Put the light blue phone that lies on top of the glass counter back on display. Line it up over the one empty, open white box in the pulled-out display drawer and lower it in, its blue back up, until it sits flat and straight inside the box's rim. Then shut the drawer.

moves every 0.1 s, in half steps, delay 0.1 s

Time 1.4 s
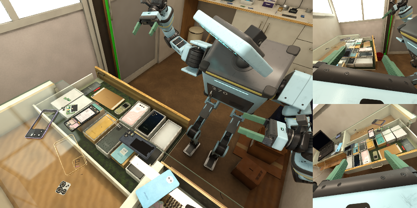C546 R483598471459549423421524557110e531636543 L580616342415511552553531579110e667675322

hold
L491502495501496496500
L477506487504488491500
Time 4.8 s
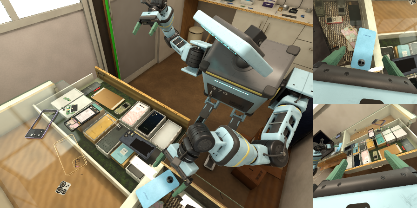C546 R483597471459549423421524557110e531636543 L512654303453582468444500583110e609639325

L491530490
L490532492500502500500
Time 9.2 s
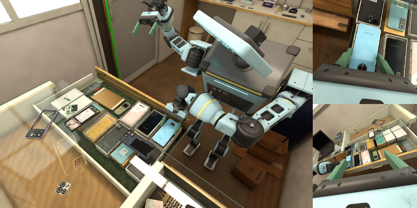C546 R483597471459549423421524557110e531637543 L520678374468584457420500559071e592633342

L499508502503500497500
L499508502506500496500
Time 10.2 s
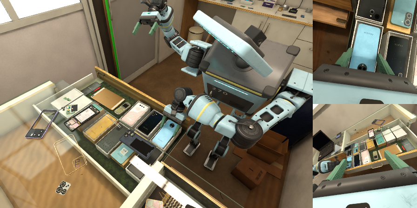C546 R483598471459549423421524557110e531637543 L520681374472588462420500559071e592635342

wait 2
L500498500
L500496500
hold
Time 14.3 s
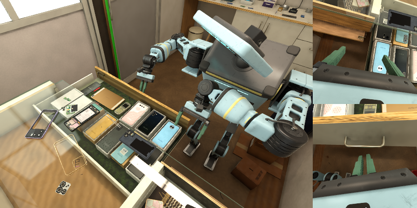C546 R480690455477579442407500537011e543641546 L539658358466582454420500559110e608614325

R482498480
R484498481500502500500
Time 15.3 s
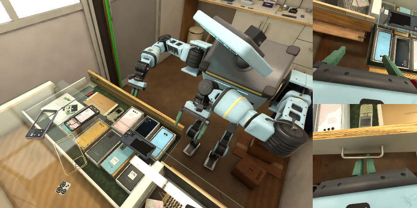C546 R465691436472577443410500544011e519641537 L539658358466582454419500559110e608614325

R451500432494512504500e425470450
R450500434494510504500e428464447
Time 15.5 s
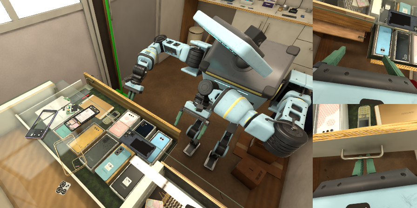C546 R460691429468576443413499548011e511640532 L539658358466582454419500559110e608614325

R452500435497510503500e430462442
R452500435497510503500
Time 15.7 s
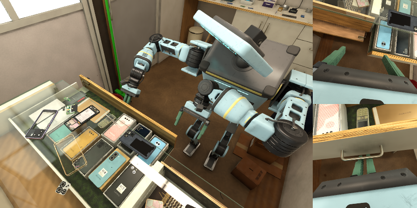C546 R455691422465574443414500552011e503636526 L539658358466582454419500559110e608614325

R450500434494510504500
R450500434494510504500
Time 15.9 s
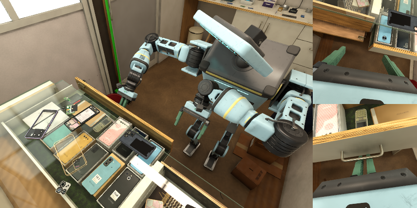C546 R450691415462573443417500555011e496632519 L539658358466582454419500559110e608614325

R454500436497510503500
R457502439497510503500
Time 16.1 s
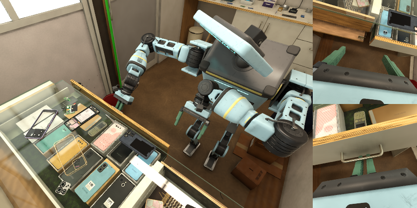C546 R445691408459572443419500558010e490630512 L539658358466582454419500559110e608614325

R461502445497510503500
R466502455497508503500
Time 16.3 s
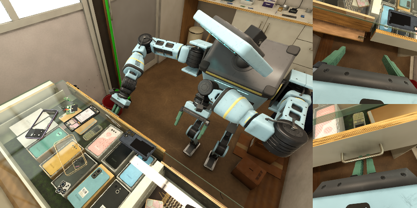C546 R440691402457571444421500561011e486627504 L539658358466582454419500559110e608614325

R470498461497506501500
R474498467497506501500
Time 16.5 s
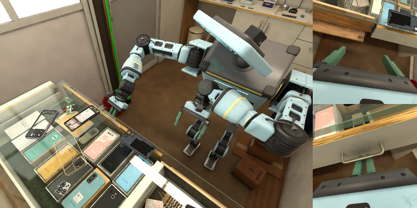C546 R437691397455570444423500563011e483626498 L539658358466582454419500559110e608614325

R479498471
R484498479499504502500
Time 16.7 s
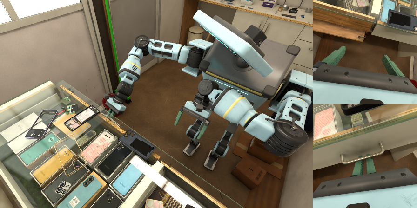C546 R434691394453569445424500565011e481625494 L539658358466582454419500559110e608614325

R489498485
R495498492
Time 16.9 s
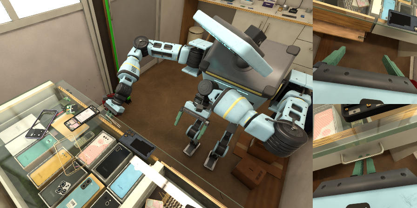C546 R433691392452569445425500566011e480625491 L539658358466582454419500559110e608614325

R498498495
hold
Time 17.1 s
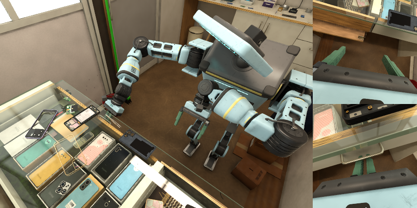C546 R432691391452569445425500566010e480625490 L539658358466582454420500559110e608614325

hold
R499498497
R498498495
R496498494
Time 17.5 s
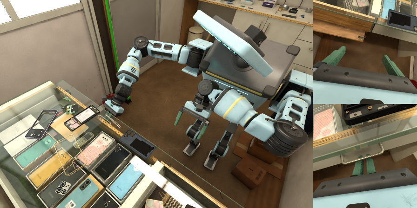C546 R432691391452569445425500566010e480625490 L539658358466582454420500559110e608614325

R496498494
R496498494
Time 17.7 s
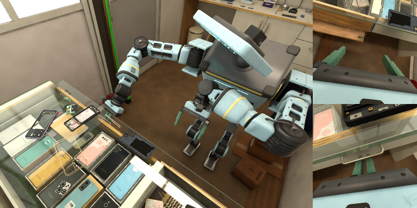C546 R432691391452569445425500566011e479625489 L539658358466582454420500559110e608614325

R496498494
R496498492
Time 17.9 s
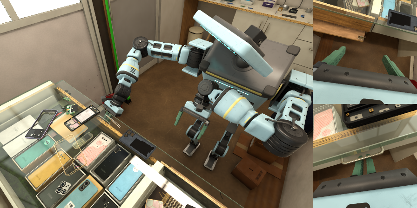C546 R431691390452569445425500566011e479625489 L539658358466582454419500559110e608614325

R495498492
hold
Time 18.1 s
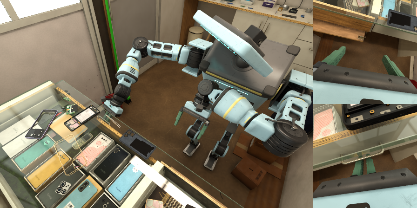C546 R431691390452569445425500566010e479625488 L539658358466582454419500559110e608614325

R496498494
R496498494
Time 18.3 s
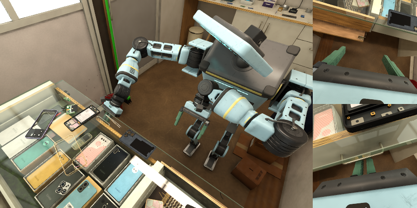C546 R431691389452569445425500566010e479625487 L539658358466582454419500559110e608614325

R496498494
R496498494
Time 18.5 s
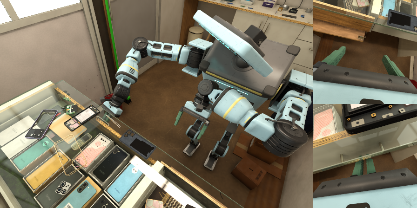C546 R430691389452569445425500566011e479625487 L539658358466582454419500559110e608614325

R496498494
R495496492
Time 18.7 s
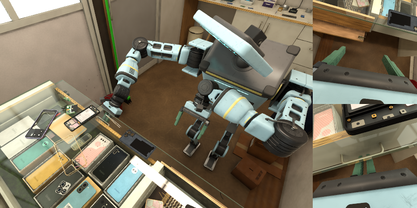C546 R430691388452569445425500566011e479625486 L539658358466582454419500559110e608614325

R493496489
R498500499500500500500
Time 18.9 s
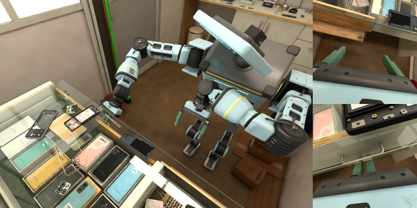C546 R430692388452569445424500566010e479625486 L539658358466582454419500559110e608614325

R500498500
R500498500500502500500
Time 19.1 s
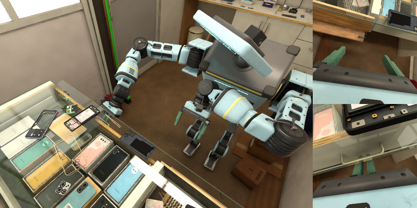C546 R430692388452569445424499565011e479625486 L539658358466582454419500559110e608614325

hold
hold
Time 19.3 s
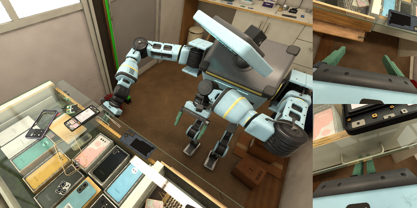C546 R430692388452569445425499566011e479625486 L539658358466582454419500559110e608614325

hold
R507496509498502499500
R518494522498502499540
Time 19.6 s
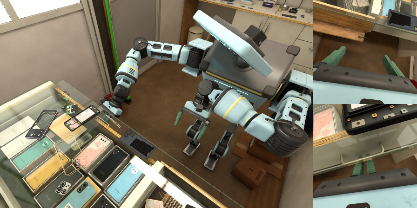C546 R430692388452569445425499566011e479625486 L539658358466582454419500559110e608614325

R528496538501500498540
R535494549503500497540
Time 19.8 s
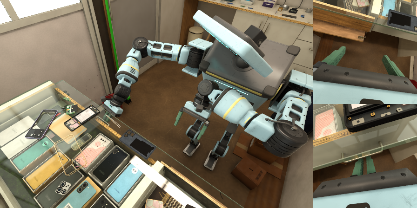C546 R432691390452568445425500566015e479625489 L539658358466582454419500559110e608614325

R541484556506500496540
R543474557507500494540
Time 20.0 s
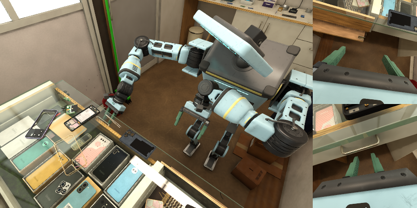C546 R435690395452569446425500566043e481626495 L539658358466582454419500559110e608614325

R537470548507500492540
R530472539508500490538
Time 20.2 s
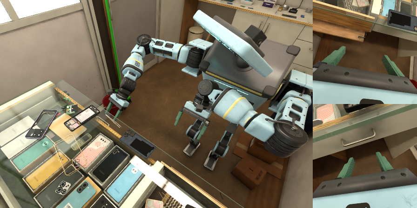C546 R440687402453571447425500566072e485627502 L539658358466582454420500559110e608614325

R522476527507498492500
R516484521507498494500
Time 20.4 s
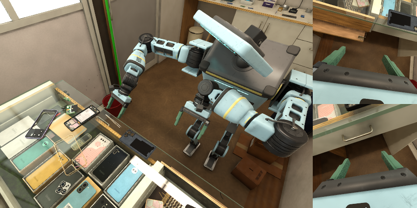C546 R443684406456574449425500566101e487627507 L539658358466582454420500559110e608614325

R508490512503500497500
hold
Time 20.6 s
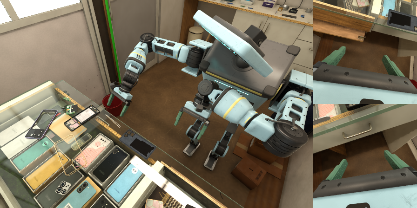C546 R445682408458576451425501566110e488628509 L539658358466582454420500559110e608614325

hold
hold
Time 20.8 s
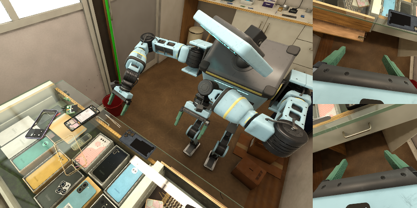C546 R446682409458576451425501566110e489628510 L539658358466582454420500559110e608614325

hold
hold
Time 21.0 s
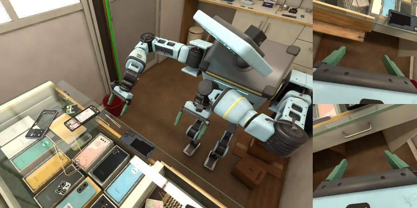C546 R445682409458576451425501566110e489628510 L539658358466582454420500559110e608614325

hold
hold
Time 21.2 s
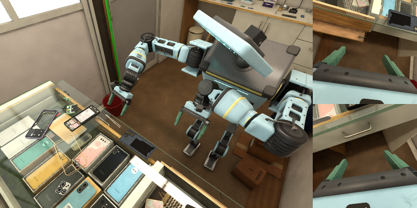C546 R445682409458576451425501566110e489628509 L539658358466582454420500559110e608614325

hold
hold
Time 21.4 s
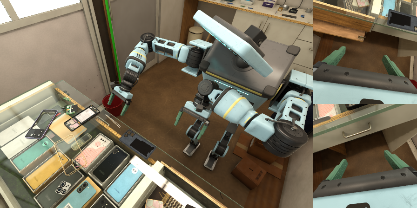C546 R445682409458576451425501566110e489628509 L539658358466582454420500559110e608614325

done
